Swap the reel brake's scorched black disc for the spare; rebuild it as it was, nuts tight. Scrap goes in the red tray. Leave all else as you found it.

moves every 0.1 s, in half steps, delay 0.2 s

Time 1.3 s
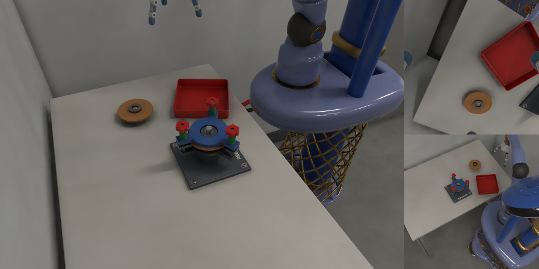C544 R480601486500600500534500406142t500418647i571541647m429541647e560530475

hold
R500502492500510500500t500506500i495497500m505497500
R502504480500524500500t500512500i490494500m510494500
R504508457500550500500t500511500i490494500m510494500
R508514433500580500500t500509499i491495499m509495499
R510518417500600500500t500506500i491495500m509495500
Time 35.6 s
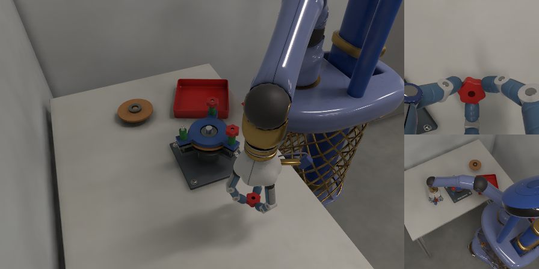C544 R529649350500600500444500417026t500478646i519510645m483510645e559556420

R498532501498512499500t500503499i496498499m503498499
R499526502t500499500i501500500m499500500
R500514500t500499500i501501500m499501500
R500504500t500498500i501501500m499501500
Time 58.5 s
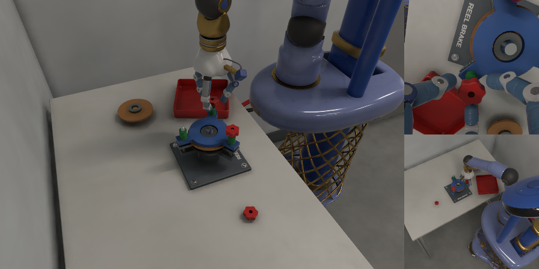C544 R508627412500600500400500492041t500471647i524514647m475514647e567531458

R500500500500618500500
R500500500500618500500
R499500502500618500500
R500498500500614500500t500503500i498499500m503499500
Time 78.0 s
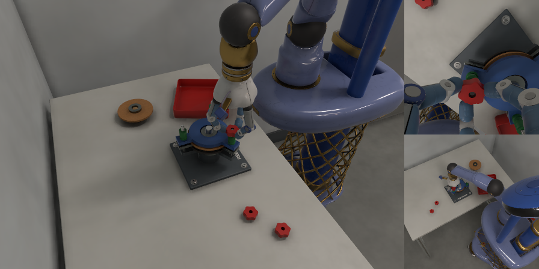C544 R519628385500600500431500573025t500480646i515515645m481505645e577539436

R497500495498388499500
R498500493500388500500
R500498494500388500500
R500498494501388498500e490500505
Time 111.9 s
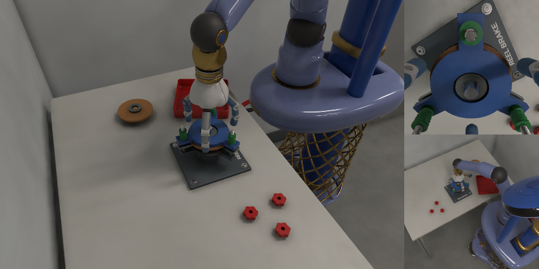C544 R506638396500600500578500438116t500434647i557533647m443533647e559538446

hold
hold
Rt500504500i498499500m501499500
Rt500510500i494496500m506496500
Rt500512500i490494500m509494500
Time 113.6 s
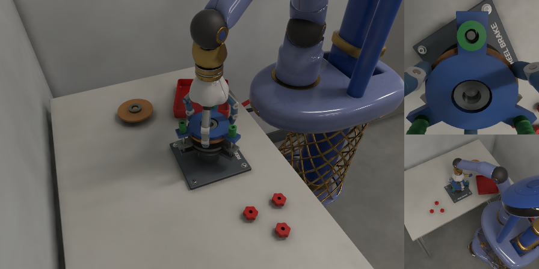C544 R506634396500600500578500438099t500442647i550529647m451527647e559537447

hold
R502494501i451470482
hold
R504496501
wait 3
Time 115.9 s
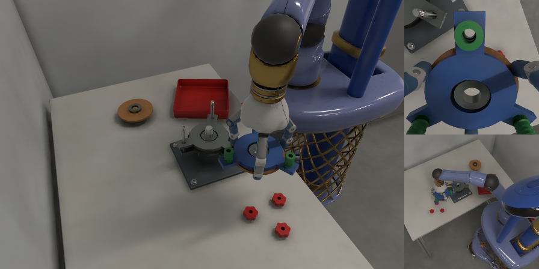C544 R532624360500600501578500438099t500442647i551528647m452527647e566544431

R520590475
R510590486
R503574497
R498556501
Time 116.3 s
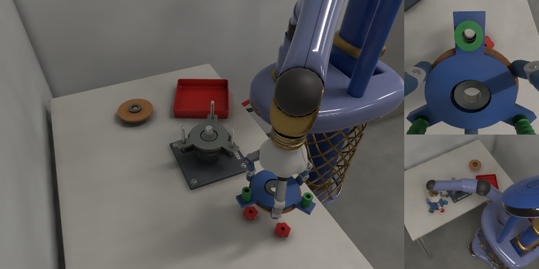C544 R540642349500600501578500438099t500442647i551528647m452527647e567552421

R499534504
R499518504
hold
R499498502i450470483m547474484
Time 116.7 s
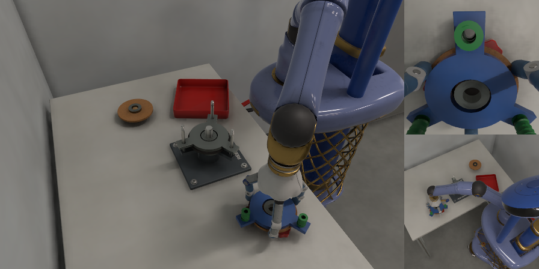C544 R540657349500600500578500438099t500442647i551528647m452527647e566557417

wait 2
R499502502t500520499i473484497m526486497
Rt500499500i500500501m501500500
Ri501500500m499500500
Rt500499500i501500500m499500500
Rt500499500i501500500m499500500
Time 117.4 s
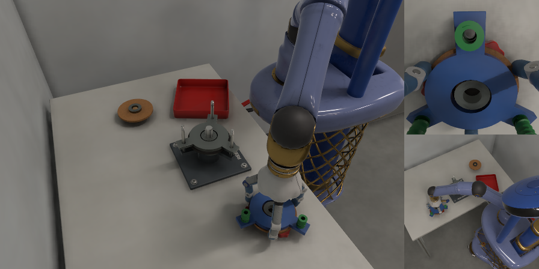C544 R540657349500600500578500438101t500441647i552529647m451528647e566557417

R500498500t500498500i501501500m499501500
R500486500t500492500i506504500m494504500
R500468500t500499500i500501500m499501500
R499440502t500502500i498499500e510480516
R497418503t500505500i495498500e512474522
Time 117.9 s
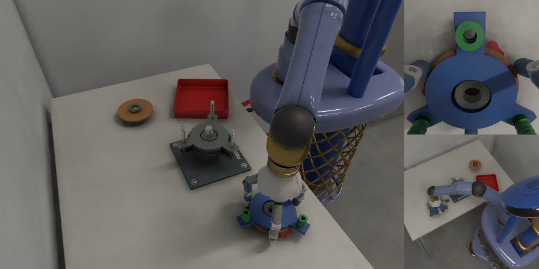C544 R540657349500600500578500438109t500437647i556531647m447530647e566557417

R493402510
R485398523
R471408541
R457424560
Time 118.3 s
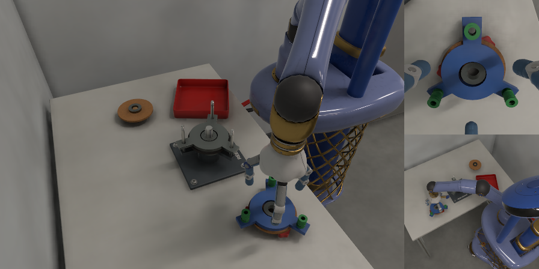C544 R540640350500600500578500438106t500439647i553530647m447530647e568551422

R446446576
R443466585
R440484588
R435496589
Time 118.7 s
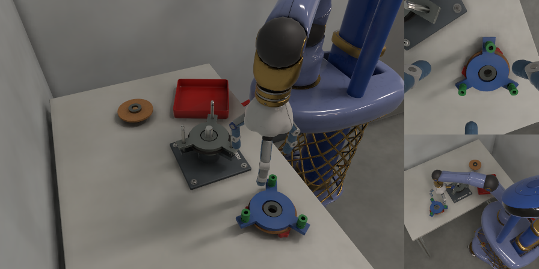C544 R531623362500600499578499438105t500440647i552530647m447530647e566542434

R433500590
R436500587
R445504577e494490525
R457516560
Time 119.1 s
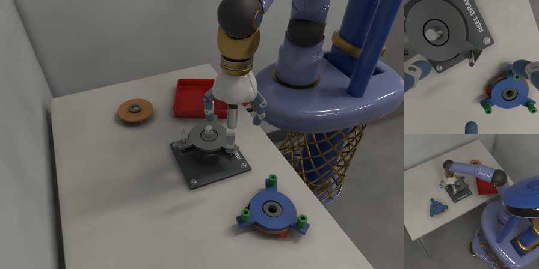C544 R517621382500600499578499438105t500440647i552530647m447530647e563537445

R473540536
R487564517
R496576505
R499574502
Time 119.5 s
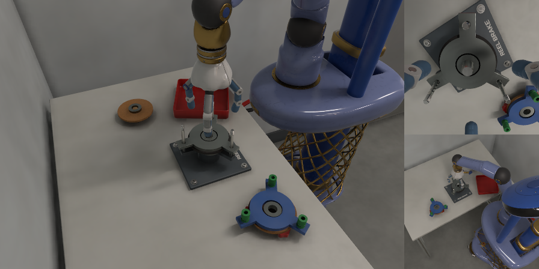C544 R507626395501600499578499438105t500440647i552530647m447530647e561536449

R502554501
R502532501
R500514500
R500504500
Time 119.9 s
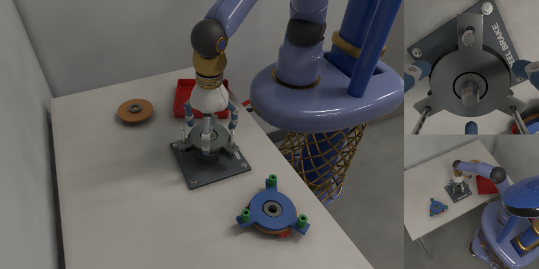C544 R507641395501600500578500438105t500440647i552530647m447530647e558538444

hold
Rt500501500
hold
hold
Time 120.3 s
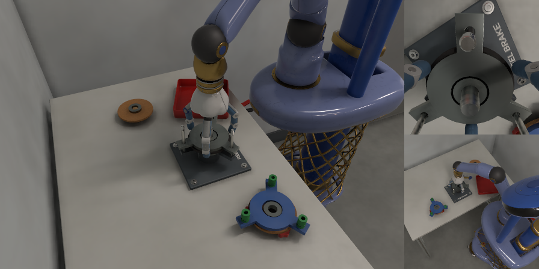C544 R507643396500600500578500438105t500439647i552530647m447530647e558539444

hold
R498500499
hold
Rt500501500
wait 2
Rt500500501i496498499m504498499
R500498500t500499500i491495499m509495499
Ri490495500m510495500
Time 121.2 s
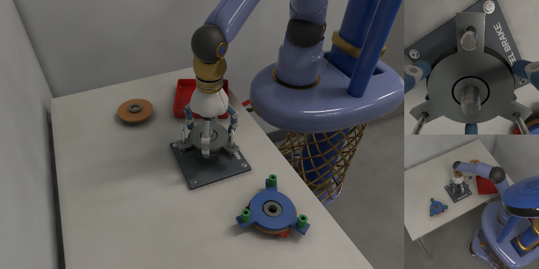C544 R506643395500600500578500438105t500440646i552530647m447530647e557539444

Rt500507500i494497501m506497501
Rt500510500i492496500m507496500
Rt500510500i491495500m509496500
Rt500509499i488494499m511494499
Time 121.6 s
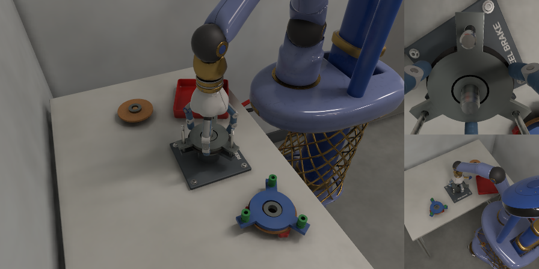C544 R506642395500600500578500438096t500442647i548527647m453527647e557539444

R500500500t500510500i487493499m513493499
R500498500t500511500i486492499m514492499
Rt500512500i484491499m515492499
R500496500t500513499i483491498m516491498
R500490500i482490498m517491498
R500480500t500514499i481489498m519490498
R500472500t500515499i479488497m520490497
R500472500t500516499i478488497m521489497
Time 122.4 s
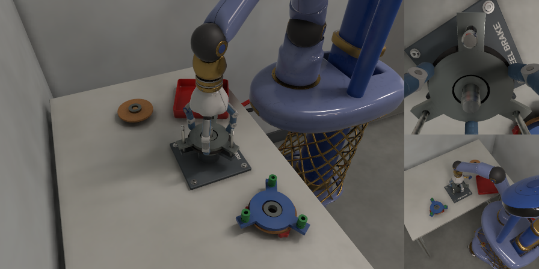C544 R506642395500600500578500438093t500444647i547527647m454527647e558539444

R500472500t500517499i477487497m522489497
R500480500t500518498i476487496m524488496
Rt500519498i474486495m525487495
hold
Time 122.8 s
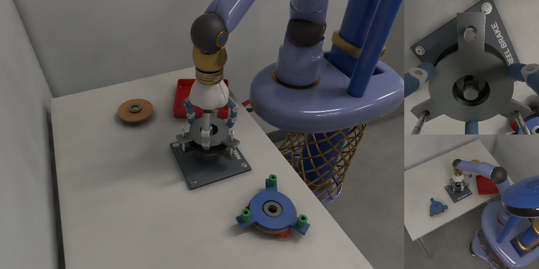C544 R506636395500600500578500438093t500445647i547527647m454527647e559537446

Rt500521498i472485495m527486495
R499494502i471484494m529486494
R500484500t500522497i469483493m530485493
R502468501t500523497i468482493m531484493
R499446502t500524496i467482492m532484492
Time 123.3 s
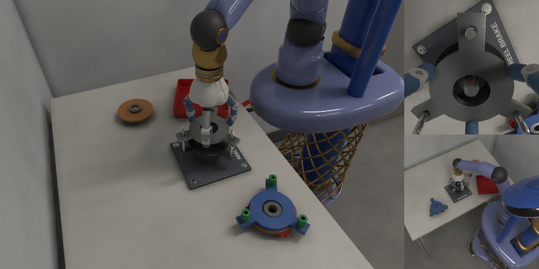C544 R506635395500600500578500438092t500445647i547528647m454527647e559537446

R496432505t500525497i466481492m533483492
R480442519t500526496i465481491m534483491
R460462534t500527496i464480490m536482490
R439482549i462479490m537481490e485504502
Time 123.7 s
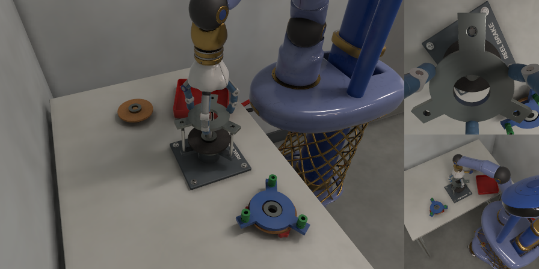C544 R505624396500600500578500438092t500446647i546528647m454527646e561535450

R425494561t500528495i461478489m538481489
R417498567t500529495i460478488m539480488
R414498570t500530494i459477487m540480487
R416496571t500531494i458477486m541479487
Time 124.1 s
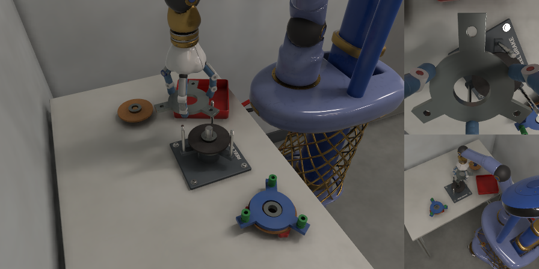C544 R491621407501600500578499438092t500446646i546528647m455527646e557536451

R418496571t500532494i457476486m542479486
R418500569i456475484m543478485
R417506567t500533493i455475484m544478484
R420522566t500534492i454474483m545477483
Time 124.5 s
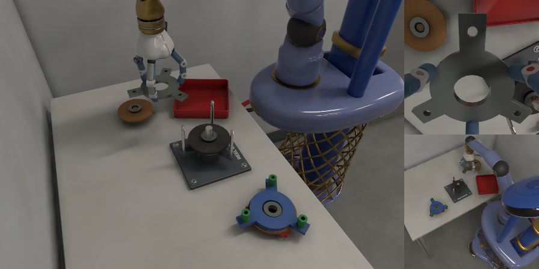C544 R473621423501600500578499438092t500446646i546528647m455527646e547539452

R425542563t500535492i453474482m546477483
R439564549t500536492i452473481m547476482
R456580535m548476481e456538493
R475586520t500537491i451472480m549475480
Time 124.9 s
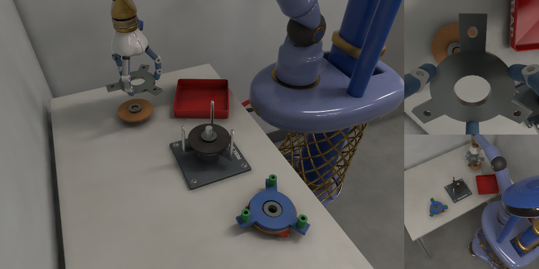C544 R455628436501600500578499438091t500447646i546529646m455528646e534547453

R489584509t500538490i450471478m550475479
R497562503t500539490i449471478m551474478
R502536501
R504514499i450472479
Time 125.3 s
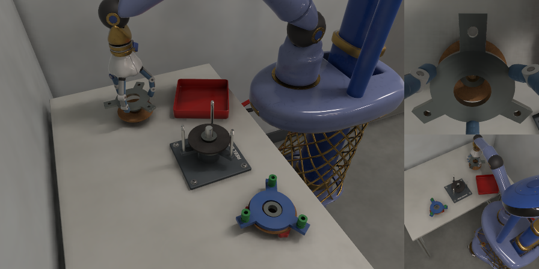C544 R450647441501600500578499438091t500447646i546529646m455528646e525555452

hold
hold
hold
hold
R500504500
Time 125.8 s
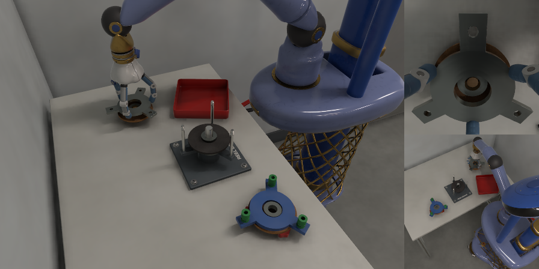C544 R450651440500600500578500438091t500447646i546529646m455528646e524556451

R501512502m551475478
R501514502
R500512500
R500506500
hold
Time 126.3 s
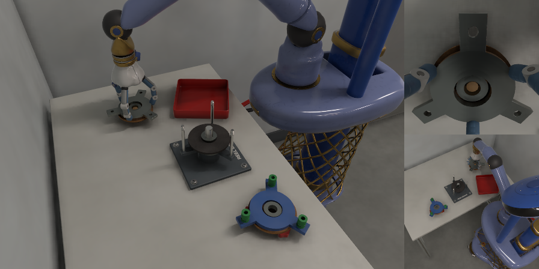C544 R450654441500600500578500438091t500447646i546529646m455528646e523557451

hold
R500500500t500529494i460478488m541480487
Rt500510499i485492499m515493499
Rt500499500i500500501m499500500
Rt500499500i501500500m499500500
R502500501t500498500i501501500m499501500
R502498501t500498500i501501500m499501500
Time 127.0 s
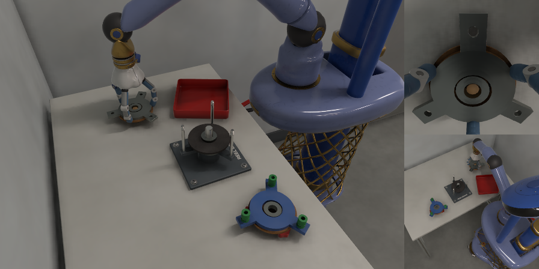C544 R450655441501600500578500438094t500446646i548530647m454529647e523557451

R500488500t500494500i504502500m496502500
R500474500t500496500i503501500m497501500
R502448501t500493500i507503500m493503500
R502426499t500494500i506502500m493503500
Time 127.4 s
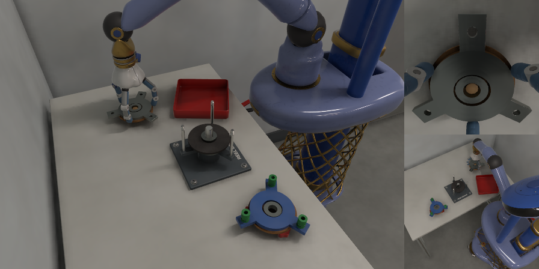C544 R450654441500600500578500438100t500442646i550531647m451530647e523557451

R511410493m494502500
R522406484i502500500e536468498
R539416468m499500500
R554430454
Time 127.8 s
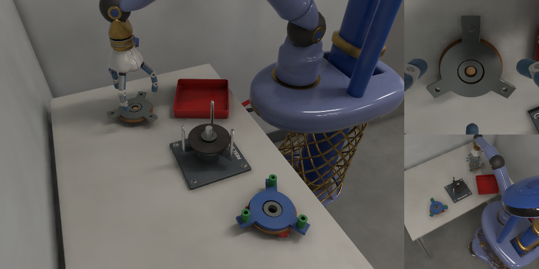C544 R451639440500600500578500438115t500435646i556533647m444533647e528551453

R565450444
R573468438
R578484434
R581492433
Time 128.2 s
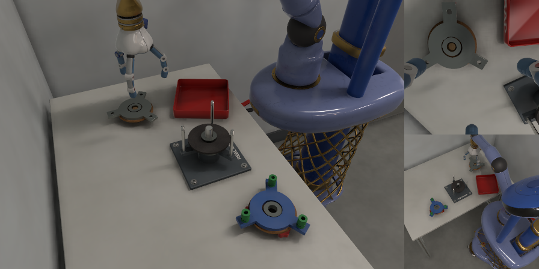C544 R462623431500600500578500438116t500434646i557533647m443533647e539543452

R581498433
R581500433
R581500433
R580500434
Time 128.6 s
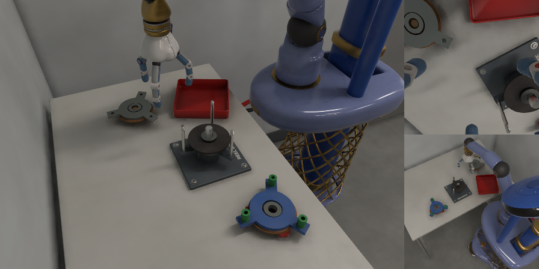C544 R480621417500600500578500438116t500434646i557533647m443533647e551538452

R577500438
R572502442
R555516456
R534532471e510504482
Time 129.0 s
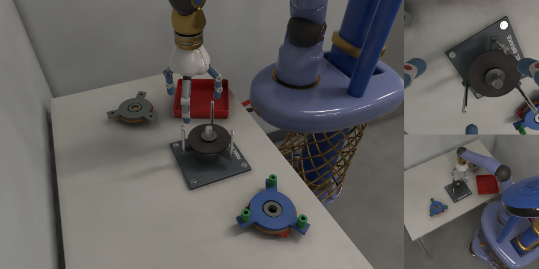C544 R498621402500600500578500438116t500434646i557533647m443533647e559535451

R515554486e501510477
R506572495
R501576502
R501570502
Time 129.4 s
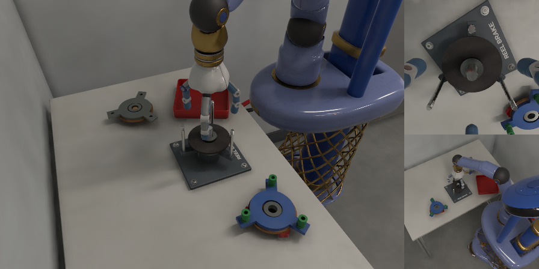C544 R506628395500600500578500438116t500434646i557533647m443533647e561536448

R499550502
R499528502
R501512502
hold
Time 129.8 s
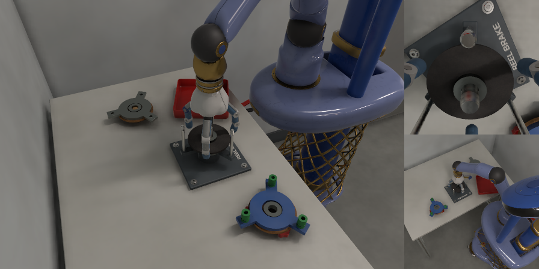C544 R506643395500600500578500438116t500434646i557533647m443533647e558539443

hold
hold
R500500500t500506501i496497500m505497500
Rt500512501i491494500m509494500
Rt500512500i490494500m510494500
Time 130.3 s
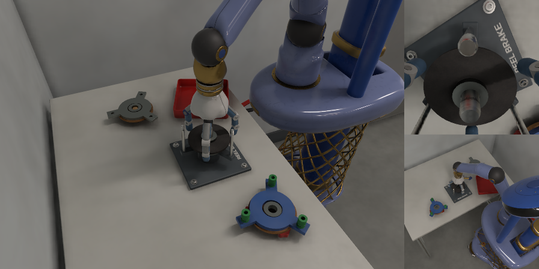C544 R507645396500600500578500438116t500434646i557533647m443533647e557539443

Rt500497500i497498500m503498500
Rt500511500i483490499m518489499
Rt500528497i464479493m537478492
R498498499t500542492i451472484m550472483
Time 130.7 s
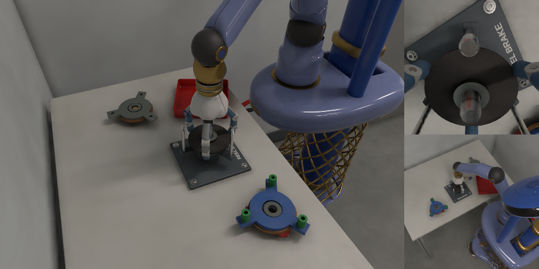C544 R506645396500600500578500438104t500439647i551529647m449529647e557540443

R498494499
R500480500i451472483
R502470501
R502468501
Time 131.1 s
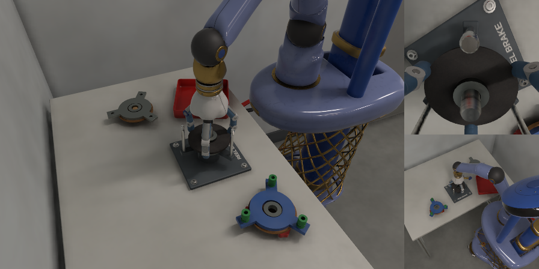C544 R506644395500600500578500438099t500441647i550528647m451527647e557540443

R500472500
R500482500
hold
R500498500
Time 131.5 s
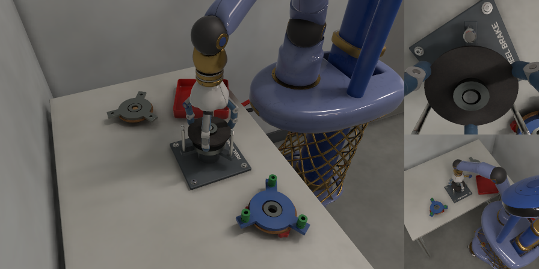C544 R506638395500600500578500438099t500442647i550528647m451527647e559538445

hold
R500496500
R500486500
R500472500
R502452501500502500500
R501434502500504500500
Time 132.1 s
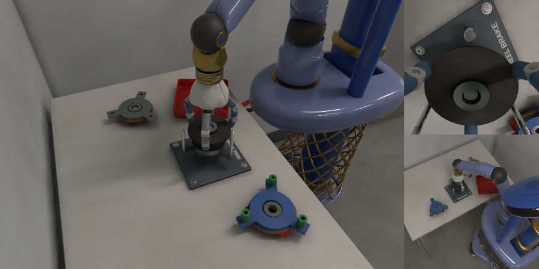C544 R506637395500600500578500438099t500442647i550529647m451527647e559538446

R500436513500504500500
R498450529
R495472553500504500500
R493490577i452470483m549474483
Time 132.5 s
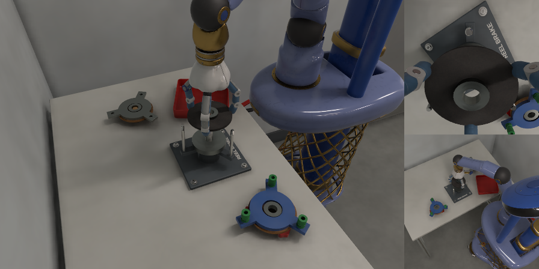C544 R507625396500600500577500436099t500442647i550529647m451527647e562535450

R493496592501504498500
R493498598502504499500
R492500602502504501500
R492502602500506500500
